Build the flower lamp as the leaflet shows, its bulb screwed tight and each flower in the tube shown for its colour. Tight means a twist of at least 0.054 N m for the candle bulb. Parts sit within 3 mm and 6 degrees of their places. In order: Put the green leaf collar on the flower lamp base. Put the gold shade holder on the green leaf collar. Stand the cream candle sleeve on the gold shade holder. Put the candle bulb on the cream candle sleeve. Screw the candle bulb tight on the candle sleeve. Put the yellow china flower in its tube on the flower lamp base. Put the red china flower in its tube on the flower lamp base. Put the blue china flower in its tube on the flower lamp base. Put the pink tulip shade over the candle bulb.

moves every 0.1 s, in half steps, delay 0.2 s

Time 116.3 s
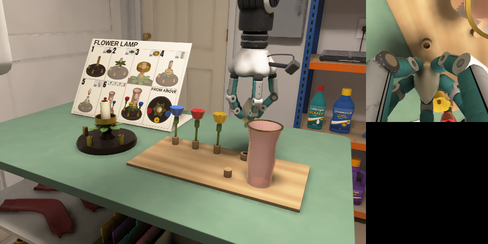C519 R540550420500600500401500514027t500478646i520494647m512517647r487518647l479493646e483425358

R414472524500464500500
R414488524500464502500
R414494524500464502500
R412496524500464500500
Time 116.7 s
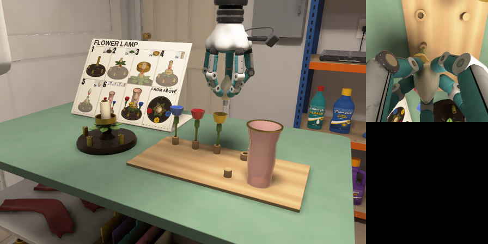C519 R522541425500600500402500482027t500478646i520494647m512517647r487518647l479493646e474416359

R410494524500464500500
R410490528500464500500
R413488530500464502500
R413488530500462502500
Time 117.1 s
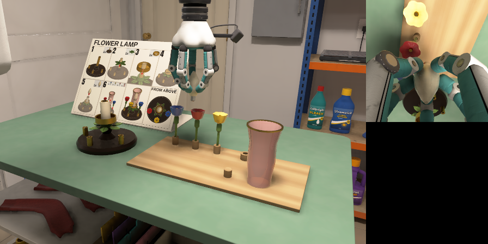C519 R505540430501600500409501459027t500478646i520494647m512517647r487518647l479493646e464412361

R412492526500462500500
R414494524500464500500
R414492522500464502500
R412492520500464502500
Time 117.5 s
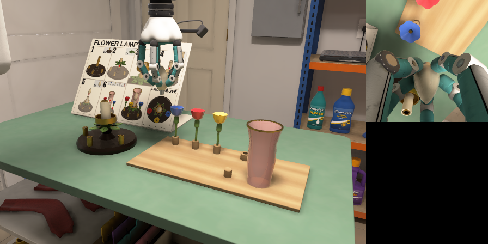C519 R483538438501600500426501432027t500478646i520494647m512517647r487518647l479493646e455410364

R410492520500464500500
R412494522500464500500
R418498523500464502500
R422506523500464502500
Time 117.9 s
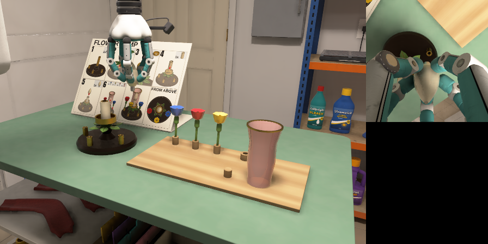C519 R463537443501600500448500415027t500478646i520494647m512517647r487518647l479493646e446409366

R440518517502472500500t500516492i478505488m487482488r513483489l519508489
R468530509502484500500
R490528502500494502500
R498514498500498502500
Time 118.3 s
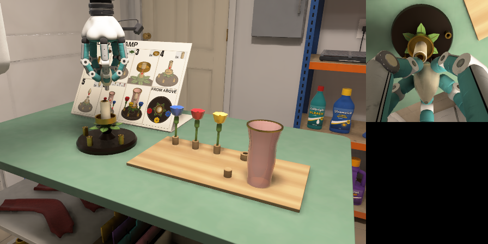C519 R451540447501600500466500406027t500479646i520494647m512517647r487518647l479493646e440412369

hold
hold
hold
R502498498
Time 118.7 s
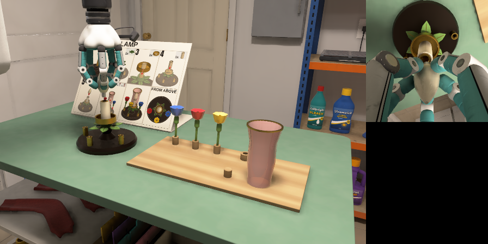C519 R450543447500600500467500406027t500479646i520494647m512517647r487518647l479493646e440414370

hold
R504498498
R504498498
hold
hold
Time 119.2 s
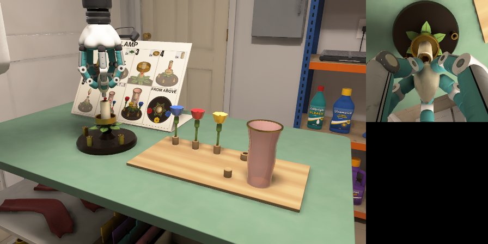C519 R450543447500600500467500406027t500479646i520494647m512517647r487518647l479493646e440414370

hold
R500500500
R496502504
R496504502
R498506500
R500508498
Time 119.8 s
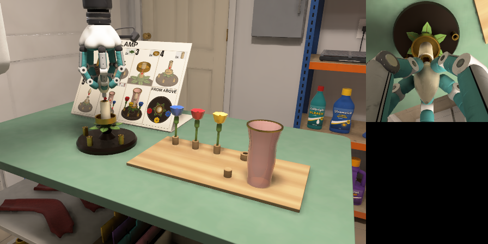C519 R450544448500600500467500406027t500479646i520494647m512517647r487518647l479493646e440415371

R502508496
R502508496
R500508498
R500506500
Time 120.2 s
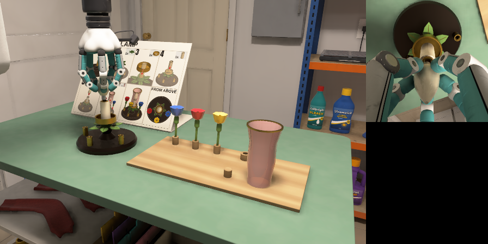C519 R450546448500600500467500406027t500479646i520494647m512517647r487518647l479493646e440416372

R500506500
R500506500
R500498498r512481488l519506489
hold
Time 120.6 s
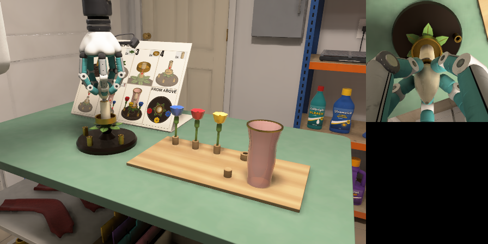C519 R450548448500600500467500406027t500479646i520494647m513517647r488519647l480494646e440417373

hold
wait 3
R500498500t500515492i479505488m486482488r511482489l518506490
R500498500502522500500t500512493i482504490m488485490r509485491l515505491
R500498500502550500500t500511494i485503492m489487492r508487493l513504493
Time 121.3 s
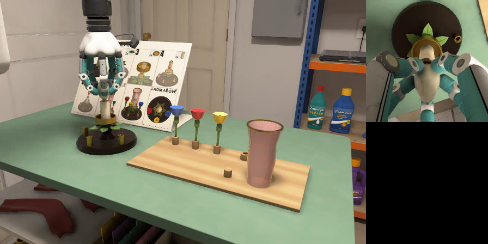C519 R450548448500600500467500406027t500479646i520494647m513517647r487518647l480494646e440417372

R500498500500566500500t500510495i486503493m490488493r507488494l511503494
R500498500500572502500t500509496i487503494m491489494r506489495l510503495
R500500500502572502500i488502494
R500498500502572500500t500508496m492490494r506490495l509503496
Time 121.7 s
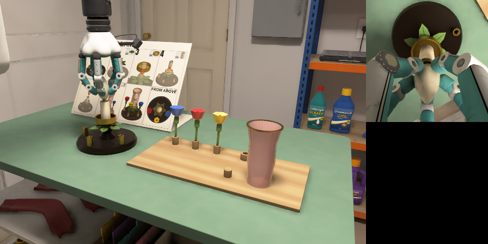C519 R450548448500600500430500429028t500479646i520494647m513517648r487518647l479493646e440417372

R500498500500572500500i489502495r505490495
R500498500500572500500
R500498500502572500500m492491494r505491495l508503496
R500498500502572500500t500508496
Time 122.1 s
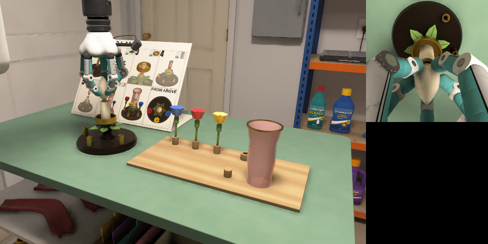C519 R450548448500600500405500468028t500478646i521494647m513517647r487518647l479493646e440417372

R500498500502572500500r505491496
R500498500500572500500
R500498500500572500500r505492496
R500498500502572500500
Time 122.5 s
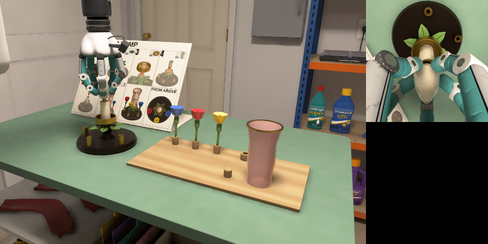C519 R450548448500600500404500528028t500478646i520494647m513517647r487518647l479493646e440417372

R500498500502572500500
R500498500502572502500
R500498500502572502500
R500498500500572500500i490502495m493492495
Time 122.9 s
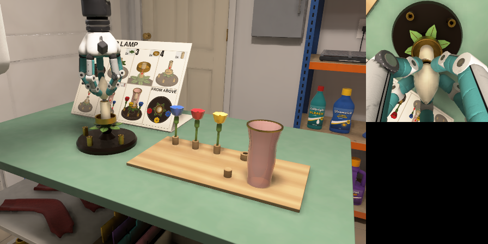C519 R449548448500600500432500573028t500478646i520493647m513517647r487518647l479493646e440417372

R500498500500572500500
R500498500502572500500
R500498498502572500500
R500498500500572500500
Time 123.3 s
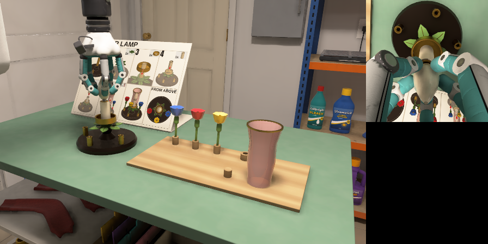C519 R449548448500600500479500598028t500478646i520493647m512517647r486518647l479493646e440417372

R500498500500572502500
R500500498502572502500
R500498498502572500500
R500498500500572500500
